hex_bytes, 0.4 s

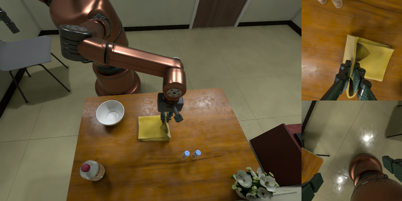R -614 348 607, 0 100 0, -77 0 63, 138. L 81 623 298, -1 100 0, -100 -1 -4, 7. Camera 739, 1 84 54, 100 -1 0

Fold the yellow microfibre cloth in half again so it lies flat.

7FF7FF8008008007FF000804A1B85D8A98037FEF22
